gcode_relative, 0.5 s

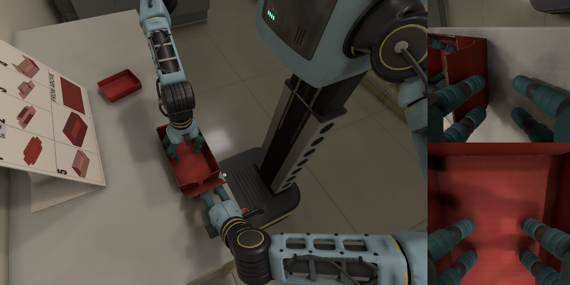R 384 5 16, 0 0 -100, -100 1 0, 44, tips 19 -31 131, 19 29 130, -19 29 130, -19 -31 131. L 383 204 46, -1 -72 -69, 1 69 -72, 26, tips 19 21 131, 19 -21 131, -19 -21 131, -19 21 131. Base. Camera 483 386 633, -26 -49 -83, -90 43 3

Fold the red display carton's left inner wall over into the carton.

T1 G91 G1 X0.3 Y0.2 Z-0.1
T1 M100 (thumb) 0.0 0.2 1.0
T2 G91 G1 X-0.1 Y-36.4 Z11.7 A-1.2 B0.0 C-0.1 S25.7
